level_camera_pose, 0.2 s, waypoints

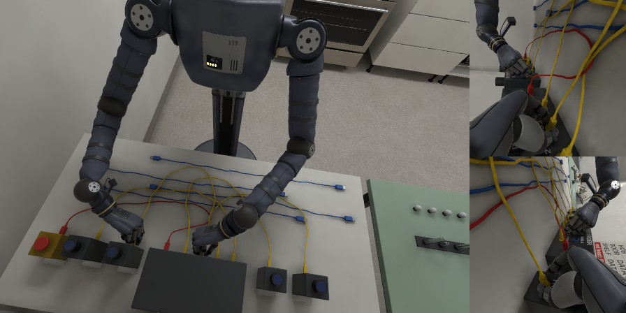R -285 808 114, -3 77 -64, 100 1 -4, 4, tips 18 35 123, 16 63 126, 7 45 63, -10 42 56, -22 42 51. L -52 808 79, -16 77 -62, 97 0 -24, 4, tips 18 -34 123, 16 -62 126, 6 -45 63, -10 -43 56, -22 -41 51. Base. Camera 850, 6 87 49, 100 -7 0
R429702278497577436600501496004t500500500i500500500m500500500r500500500l500500500 L487702270484577438597500476004t500500500i500500500m500500500r500500500l500500500 B500500500

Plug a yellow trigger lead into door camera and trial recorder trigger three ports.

R429702279497577436600501496015t498490500i499506499m500499505r500498506l501498506 L487701270485577438597500476015t498508500i499493499m500501508r500503505l501502506
